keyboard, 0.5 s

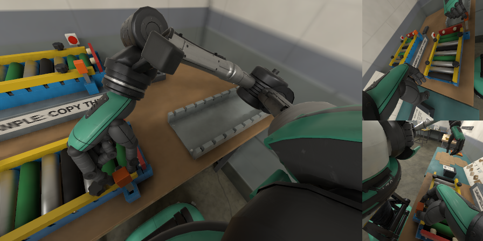R -84 240 73, 23 90 -36, -85 1 -52, 9, tips 14 30 124, 17 62 126, 7 45 63, -10 43 56, -22 42 50. L -459 182 -79, 0 100 0, -23 0 -97, 24, tips 15 -27 124, 21 -66 125, 4 -66 125, -13 -67 122, -28 -69 110. Base. Head -32 42. Camera 1247, 7 77 64, 100 -9 0

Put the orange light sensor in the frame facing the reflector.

R> a7 f4 s4 q1 x9
